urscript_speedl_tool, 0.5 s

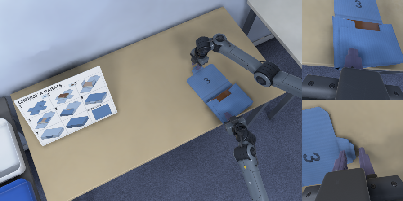R 256 1488 922, -3 100 5, -58 -6 81, 29. L 393 1465 603, -19 59 78, 92 -17 36, 0. Base. Camera 1520, 0 90 43, 100 0 0

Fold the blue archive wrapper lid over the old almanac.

speedl(in_tool([0.000, -0.005, 0.015, 0.00, 0.00, 0.00]), a=5) # right
rq_move(188) # right
speedl(in_tool([0.000, 0.000, 0.000, 0.00, 0.00, 0.00]), a=5) # left
rq_move(255) # left
set_base([0.000, 0.000, 0.000])
